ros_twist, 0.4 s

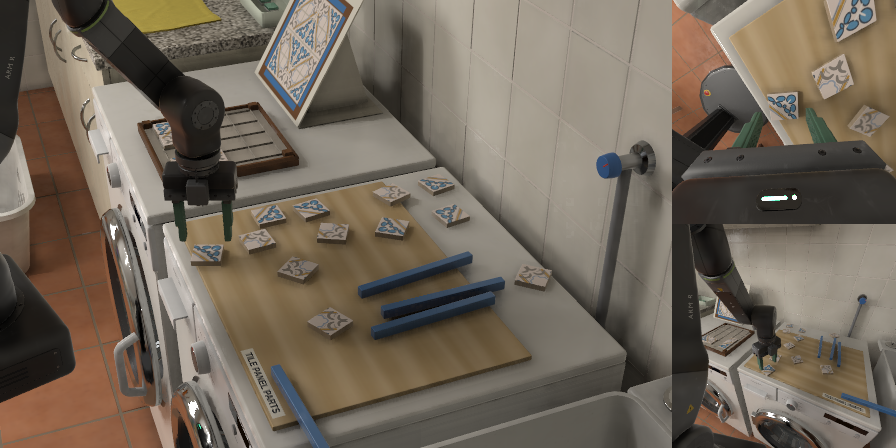R 437 -54 59, 0 0 -100, 80 -60 0, 62. Base. Camera -176 -1273 928, 49 69 -54, 81 -59 -1

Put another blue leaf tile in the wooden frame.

twist: {linear: {x: 0.002, y: 0.003, z: 0.000}, angular: {x: 0.00, y: 0.00, z: 0.00}}
gripper: {position: 0.062}
cmd_vel: {linear: {x: 0.000, y: 0.000}, angular: {z: 0.000}}
